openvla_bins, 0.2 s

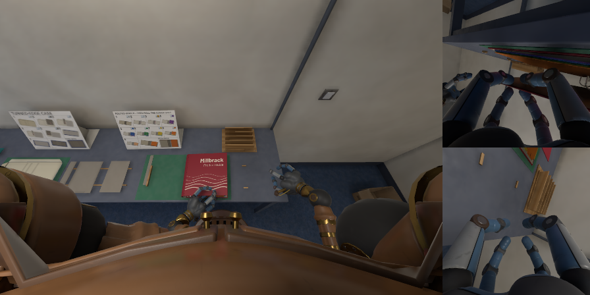R 328 154 884, -29 -22 93, 44 -90 -7, 44, tips 0 -32 179, 32 0 179, 0 32 179, -32 0 179. L -58 278 925, 61 -46 65, -58 29 76, 27, tips 0 25 176, 21 1 175, 0 -22 175, -22 0 175. Base. Head 0 60. Camera 1011, 0 -50 -87

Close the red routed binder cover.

128 128 128 128 128 128 58 128 128 128 128 128 128 128 128 128 128 128 128 127 125 124 127 131 124 55 128 130 129 136 128 130 128 125 129 124 128 130 128 128 128 128 128
